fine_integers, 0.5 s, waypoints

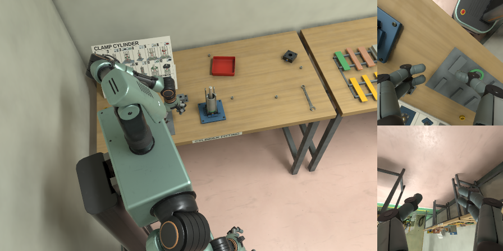R 283 -207 947, 52 12 -85, -23 97 0, 70, tips 0 -44 145, 12 43 147, -12 43 147. L 238 489 934, 1 0 -100, -94 -33 -1, 52, tips 0 36 134, 12 -33 133, -12 -34 133. Base. Camera 66 -474 2317, 13 53 -84, 93 -37 -9
28315,-20696,94653,-2978,25700,797,6973,0,-4412,14543,1151,4284,14655,-1152,4260,14669,23762,48853,93360,-25623,18094,-89,5206,0,3556,13405,1151,-3326,13296,-1152,-3393,13297,0,0,0

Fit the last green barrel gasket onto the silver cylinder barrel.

28277,-20706,94664,-2979,25709,794,6963,0,-4340,14513,1151,4262,14656,-1152,4252,14671,11305,49344,88036,-19567,24530,-41,5266,0,3563,13272,1151,-3378,13311,-1152,-3474,13312,-4,1,0
